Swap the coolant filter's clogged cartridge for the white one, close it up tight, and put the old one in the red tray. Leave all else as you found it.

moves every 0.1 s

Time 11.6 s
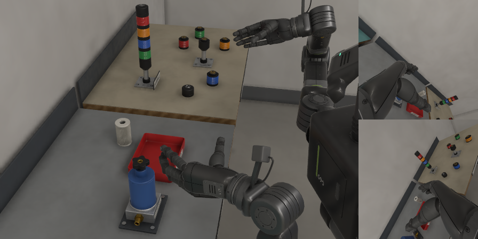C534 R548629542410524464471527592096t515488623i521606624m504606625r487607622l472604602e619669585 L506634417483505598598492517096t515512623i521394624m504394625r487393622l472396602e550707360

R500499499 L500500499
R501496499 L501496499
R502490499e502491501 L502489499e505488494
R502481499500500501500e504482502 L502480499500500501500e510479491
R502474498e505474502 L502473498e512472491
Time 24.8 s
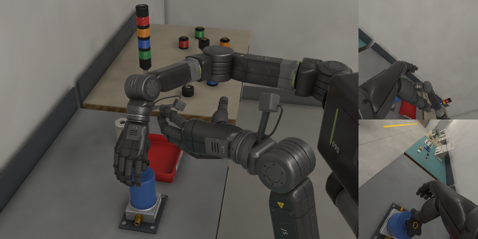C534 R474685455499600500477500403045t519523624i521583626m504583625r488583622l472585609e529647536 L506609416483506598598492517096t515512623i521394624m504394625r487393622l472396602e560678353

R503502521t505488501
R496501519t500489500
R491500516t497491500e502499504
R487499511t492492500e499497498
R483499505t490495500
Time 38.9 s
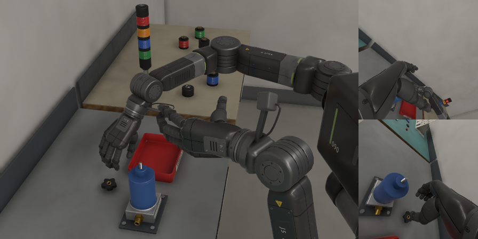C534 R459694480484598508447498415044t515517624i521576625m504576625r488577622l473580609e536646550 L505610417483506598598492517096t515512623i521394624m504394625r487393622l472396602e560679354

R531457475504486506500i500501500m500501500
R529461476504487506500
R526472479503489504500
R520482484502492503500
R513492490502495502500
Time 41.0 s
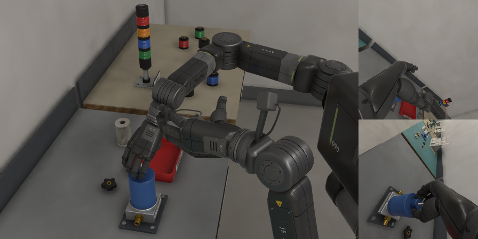C534 R473693467472595510468500405028t515524624i521567625m504567626r488564622l472568609e536644550 L505610417483506598598492517096t515512623i521394624m504394625r487393622l472396602e560678354

Rt500499500i499500500m500499500l500495500
Rt501507499i499497499m500498499r500498500
Rt501516496i499493498m500496498
Rt502522494i500489497m500494498
R501499500t501517496i500491498
Rt501513497m501493498r500499500l500498500
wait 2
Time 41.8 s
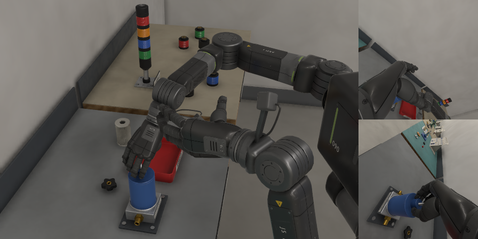C534 R473693467472595510468500405025t516527624i521566625m504567626r488560622l472562609e536644550 L505610417483506598598492517096t515512623i521394624m504394625r487393622l472396602e560678354

R501499499t500514496
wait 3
R501498499
R501491499
R501483499
R501474500500500501500t500515496
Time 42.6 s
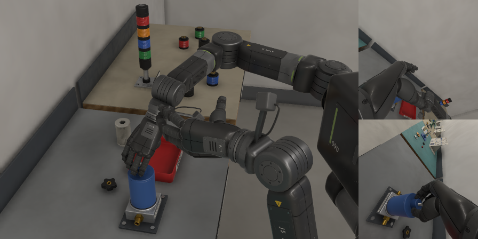C534 R473689467472595510467500405025t516526624i521565625m504566626r488560622l472562609e536643550 L505610417483506598598492517096t515512623i521394624m504394625r487393622l472396602e560678354

R501469500t500518495i499491497
R501462499t500520494i499490497m500492497
R501457499i499489497
R501449499e500477494
R502444500
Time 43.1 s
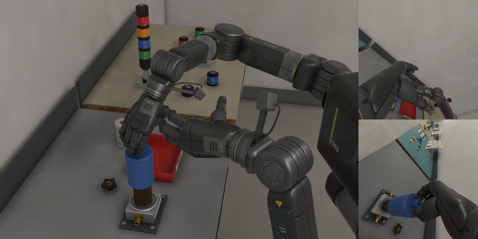C534 R473669467471595510468500405024t515527624i521565625m504567626r488560622l472562609e536636549 L505610417483506598598492517096t515512623i521394624m504394625r487393622l472396602e560678354

R502443500
R501448500
R497459504500501500500
R492472510500503500500
R484490520500504500500
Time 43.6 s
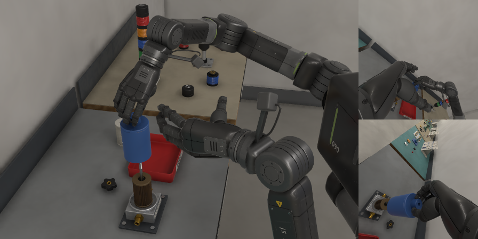C534 R471649470472595511465500406024t515527624i521565625m504567626r488560622l472562609e536627546 L505610417483506598598492517096t515512623i521394624m504394625r487393622l472396602e560678354

R478503529500505501500e503504507
R472517536500506501500e504508510
R470525538500507501500
R470531538500507500500
R471534536500507500500
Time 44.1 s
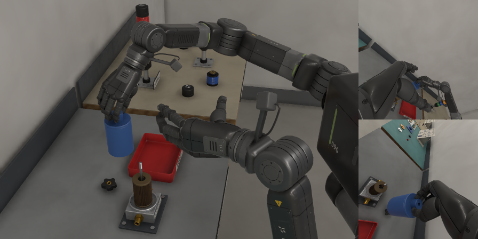C534 R456661488473595513455500410024t515527624i521565625m504567626r488560622l472562609e537632550 L505610417483506598598492517096t515512623i521394624m504394625r487393622l472396602e560678354

R472535534499507501500
R474536533499506501500
R475537532500506501500
R474539532500507501500e496516497
R475539530500507501500
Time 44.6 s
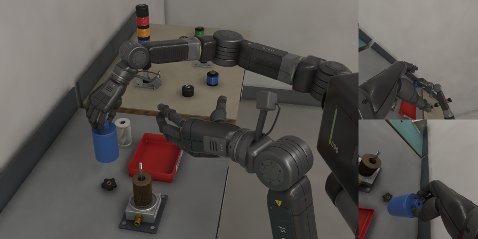C534 R442681505474595515445499416024t515527624i521565625m504567626r488560622l472562609e536642551 L505610417483506598598492517096t515512623i521394624m504394625r487393622l472396602e560678354

R477539529500507501500
R481536524500506501500
R485530519500505501500
R490522511500503501500
R496515505500502500500
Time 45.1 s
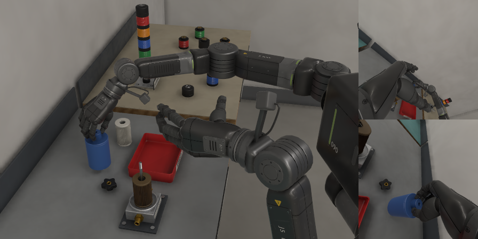C534 R434698515475595517439498421024t515527624i521565625m504567626r488560622l472562609e534650547 L505610418483506598598492517096t515512623i521394624m504394625r487393622l472396602e560678354

R499506501
hold
R502497499
hold
hold
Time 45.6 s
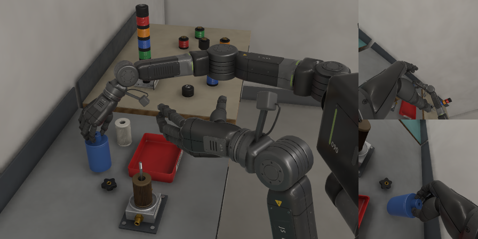C534 R434699516475595517438498421024t515527624i521565625m504567626r488560622l472562609e534651546 L505610417483506598598492517096t515512623i521394624m504394625r487393622l472396602e560678354

R503503499501500501500
R503509498t500515496i500492498m500493498
R503511498t500505499i500497499m500498499
R502508499t500499500i500501500m500501500r500501500l500501500
R502503499500500500500t500499500m500501500r500502500l500502500
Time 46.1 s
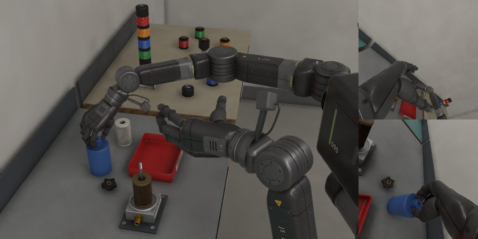C534 R434704515475595518438498421026t515526624i521566625m503568626r488561622l472562609e534653547 L505610417483506598598492517096t515512623i521394624m504394625r487393622l472396602e560678354

R502500500t500498500i500502500m500502500r500503500l500503500
Rt500498500i500502500m500502500r500503500l500503500
Rt500495500i500506500m500506499r500507500l500507500
Rt500492500i499511500m500508499r500509500l500512500
Ri500509499r500510500l500512500
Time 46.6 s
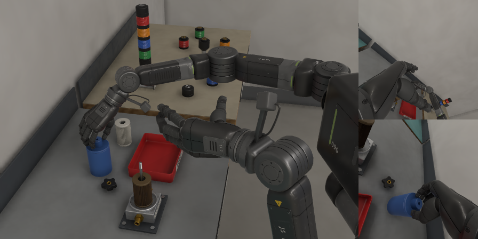C534 R434704516475595518438498421042t515519624i521576626m503576625r488570622l472574609e534653547 L505610417483506598598492517096t515512623i521394624m504394625r487393622l472396602e560678354

Ri500504500r500509500l500508500
Rm501500500
Ri500499500
R502498499
hold
hold
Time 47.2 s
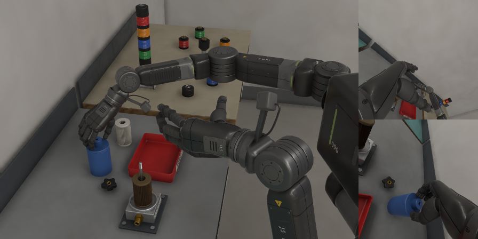C534 R434704515475595518438498421045t515516624i521577625m504577625r488577622l472579609e534653547 L505610417483506598598492517096t515512623i521394624m504394625r487393622l472396602e560678354

hold
R502491499t500495500i500506500m500506500r500506500l501505500
R502483499t500489500i500511500m500511500r500511500l500512499e500490500
R504477496500499500500i500510500m500511500e501487501
R508476491500498500500e503487504
R517476481501496500500m500502500
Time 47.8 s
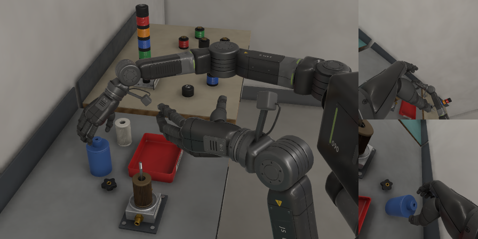C534 R436697514475595517439498421067t514506624i521588625m504588625r488588622l472590608e535649548 L505610417483506598598492517096t515512623i521394624m504394625r487393622l472396602e560678354

R525475472501494501500
R530475465501492501500
R533478461501492501500
R534479459501492500500
R535482459501492500500e503489503
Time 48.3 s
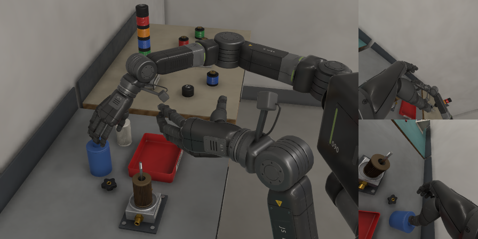C534 R448687499471594516448499415068t515505624i521588625m504588625r488588622l472591608e538644553 L505610417483506598598492517096t515512623i521394624m504394625r487393622l472396602e560678354

R535483459500492500500e502487501
R535486459500492501500
R535488460501492500500
R534491461501492500500
R530494465501493500500
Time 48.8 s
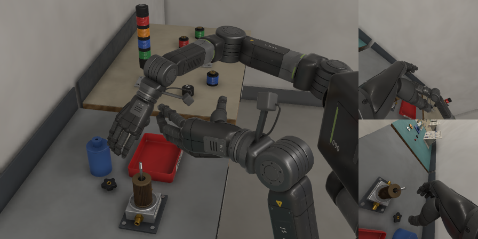C534 R465680479469594514460500408068t515505624i521588625m504588625r488588622l472591608e538639553 L505610417483506598598492517096t515512623i521394624m504394625r487393622l472396602e561678354

R524498472500495501500
R517502481500496500500
R510505489
R505505495500499500500
hold
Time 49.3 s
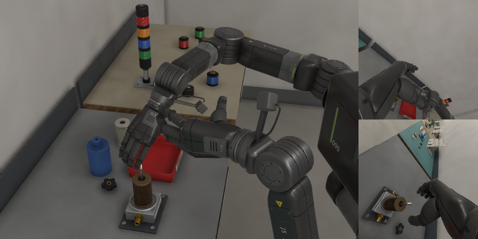C534 R473681467467594512467500406068t515505624i521588625m504588625r488588622l472591608e537639551 L505610417483506598598492517096t515512623i521394624m504394625r487393622l472396602e561678354

R502500499
hold
R501499500
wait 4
R501499500
hold
hold
R500508501
